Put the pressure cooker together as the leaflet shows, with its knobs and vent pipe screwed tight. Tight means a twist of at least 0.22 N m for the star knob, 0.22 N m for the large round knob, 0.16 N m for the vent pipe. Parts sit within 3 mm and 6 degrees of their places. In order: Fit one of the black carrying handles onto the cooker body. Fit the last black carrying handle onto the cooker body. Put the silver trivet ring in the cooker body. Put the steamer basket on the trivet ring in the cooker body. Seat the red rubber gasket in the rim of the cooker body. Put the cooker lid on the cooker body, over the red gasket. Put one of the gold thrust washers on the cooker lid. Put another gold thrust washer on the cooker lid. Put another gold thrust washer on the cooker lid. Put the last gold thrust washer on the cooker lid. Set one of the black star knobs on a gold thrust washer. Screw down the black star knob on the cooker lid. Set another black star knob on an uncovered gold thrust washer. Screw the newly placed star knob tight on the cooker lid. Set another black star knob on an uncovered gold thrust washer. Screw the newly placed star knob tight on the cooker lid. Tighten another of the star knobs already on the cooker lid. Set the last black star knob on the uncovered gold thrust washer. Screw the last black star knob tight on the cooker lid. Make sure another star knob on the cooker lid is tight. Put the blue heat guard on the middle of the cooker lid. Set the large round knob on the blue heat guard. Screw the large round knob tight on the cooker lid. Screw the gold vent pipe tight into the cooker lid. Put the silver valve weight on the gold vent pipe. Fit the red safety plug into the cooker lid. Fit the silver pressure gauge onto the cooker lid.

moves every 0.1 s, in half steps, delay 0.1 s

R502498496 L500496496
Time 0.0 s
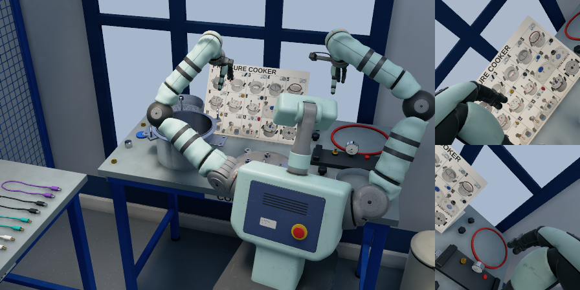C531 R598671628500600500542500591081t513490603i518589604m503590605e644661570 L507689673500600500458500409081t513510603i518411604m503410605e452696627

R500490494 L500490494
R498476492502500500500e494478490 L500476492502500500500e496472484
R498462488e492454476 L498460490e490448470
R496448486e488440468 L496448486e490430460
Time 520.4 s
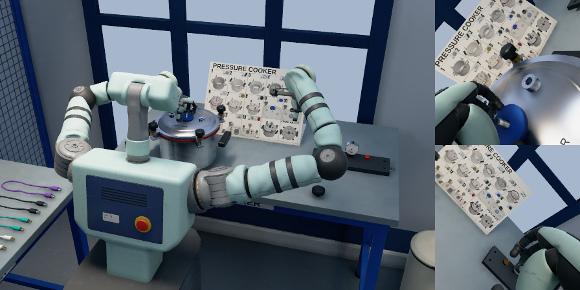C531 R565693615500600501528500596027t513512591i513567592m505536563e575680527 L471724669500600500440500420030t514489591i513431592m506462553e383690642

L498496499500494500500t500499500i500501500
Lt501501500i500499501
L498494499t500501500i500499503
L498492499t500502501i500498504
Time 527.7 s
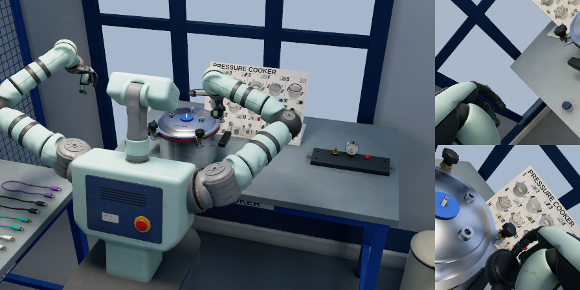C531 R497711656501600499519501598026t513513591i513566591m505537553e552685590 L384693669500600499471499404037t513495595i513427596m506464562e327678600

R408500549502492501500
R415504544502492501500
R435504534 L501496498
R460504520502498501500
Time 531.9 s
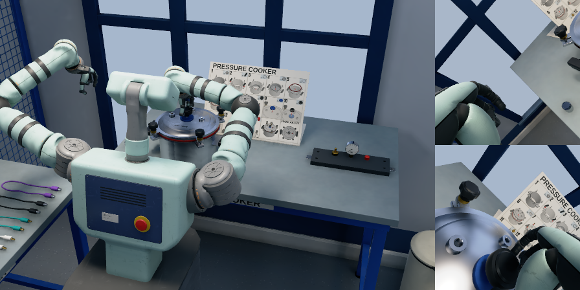C531 R472717669500600499531501595032t513509592i513570592m505536556e525683604 L384693669500600499471499404037t513495595i513427596m506464562e327677600

R502496499502390501500
R502496499502392501500m500501502
R502496499501390502500e490558509
R500498500501390502500m500500501
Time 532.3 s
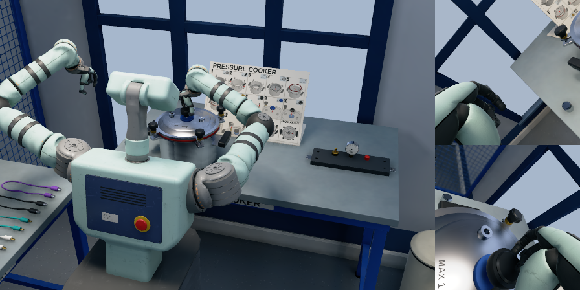C531 R472717670501600500451501587032t513509592i513570592m505536561e535697603 L384693670500600499471499404037t513495595i513427596m506464562e327678600

R500498500501392502500t500503499i500497499
R499498498500392500500t500505499i500495499
R497498497500400500500
R498496494500438500500t500505500i500501500
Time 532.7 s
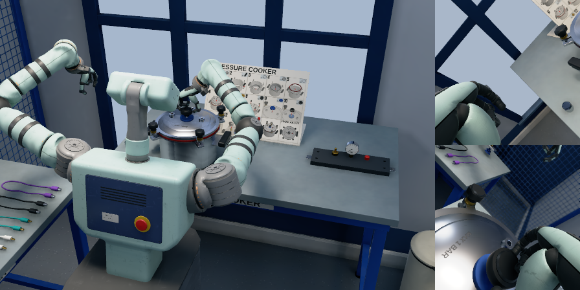C531 R471717670500600500402500522029t513511591i513568591m505536562e524701607 L384693670500600499471499404037t513495595i513427596m506464562e327678600

R500496494502486499500t500501500i500499500
R505496494501544498500t500504499i500496499m500500499
R505496496499588498500t500507499i501493499m500500497
R505496494502606499500t501508498i501492498
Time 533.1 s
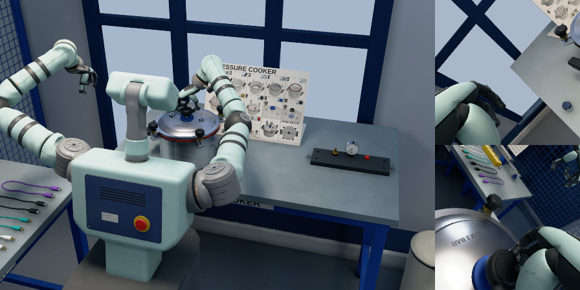C531 R471717670500600500400500509027t512512591i513567591m505536562e520699608 L383694670500600499471499404037t513495595i513427596m506464562e327678600

R505496494502610501500m500500497
R503496495502610501500t502507499i501492498m500500497
R500496494502610501500
R500496494501610502500m500500497e491452498
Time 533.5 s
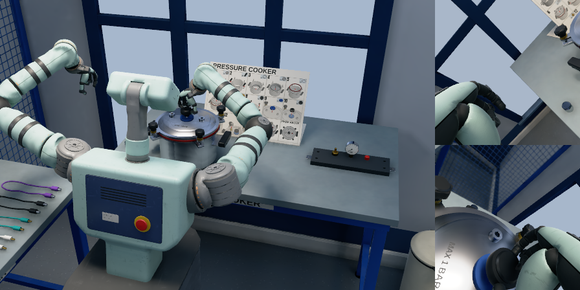C531 R472717670501600500438501578025t512514590i513566591m506536558e534698603 L384693669500600499471499404037t513495595i513427596m506464562e327678600

R501496496501610502500
R501496496502610499500
R500496494502610499500m500500498
R501496496502610499500
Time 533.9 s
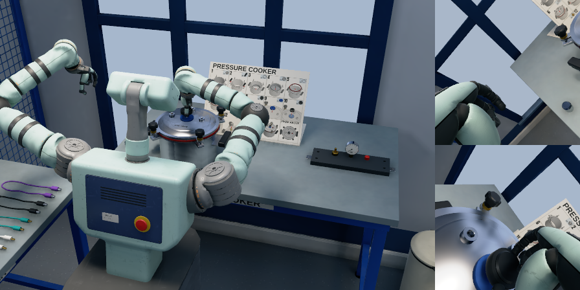C531 R472717669500600498516502599025t513514591i513566591m506536555e529685604 L383693669500600499471499404037t513495595i513427596m506464562e327678600

R501496496501612498500t501506499i501494499
R501496496501612496500t500502500i500498500m500500501
R501496498503602497500t500499500i500501500
R501494498503564497500t499499500i500502500
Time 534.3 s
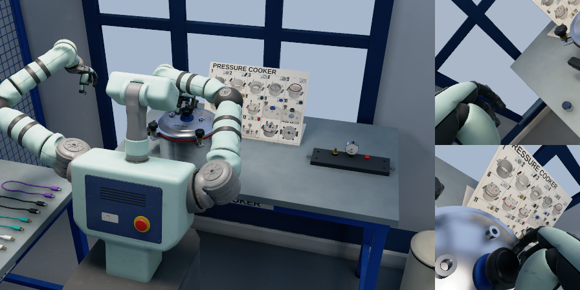C531 R471718669499600498584502554025t513513591i513566591m506536554e506673604 L383693669500600499471499404037t513495595i513427596m506464562e327678600

R503494497501516498500t499498500i500502500
R506498498502458499500t500498501i500502501
R506498498502412501500t500498501
R505496496501394502500t501498501e616542504
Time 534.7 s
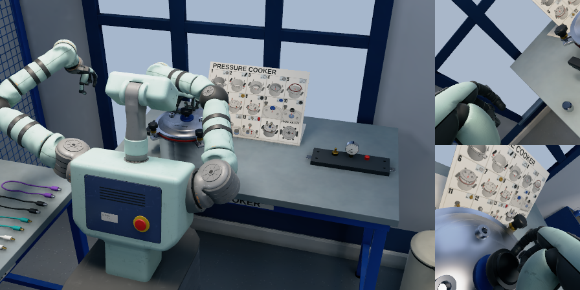C531 R471717669500600499594500535029t512511591i513568591m506537555e502672604 L383694670500600499471499404037t513495595i513427596m506464562e327678600

R503496497500392500500
R502496499501392502500m500500502
R500496500501390502500m500500505
R502496499502390501500m500500505
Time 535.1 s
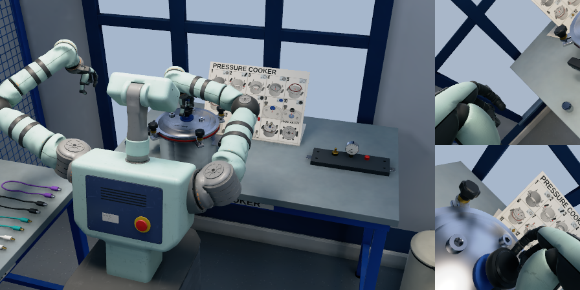C531 R472717669500600499531501595031t513509592i513569592m506536555e525683604 L384693670500600499471499404037t513495595i513427596m506464562e327678600

R502496499502390501500m500500504
R502498499501390502500m500500503
R502498499501392502500
R500498500501392502500
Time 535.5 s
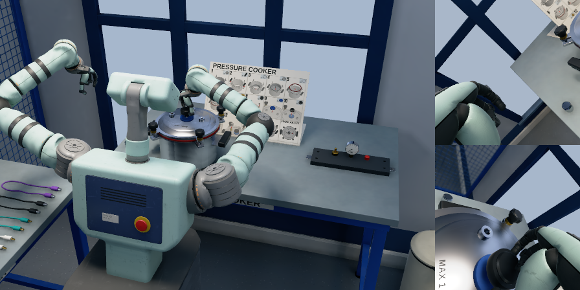C531 R472717670501600499451501587031t513509592i513570592m506536561e535697603 L384693669500600499471499404037t513495595i513427596m506464562e327678600

R500498500501392502500t500502499i500498500
R499498498500390500500t500504499i500495500
R497496497500398500500
R498496494501438502500t501504499i500502499
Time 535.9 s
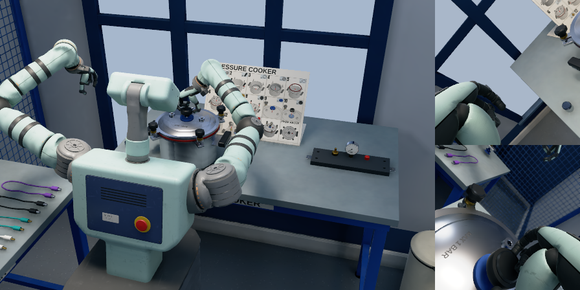C531 R471717670500600500402500522029t513511591i513568592m506536562e524700607 L383693670500600499471499404037t513495595i513427596m506464562e327678600

R500498494502480499500i500500499
Ri500496499
R503496495t500506499i501492499m500500498
Rt500508499i501490498m500500497
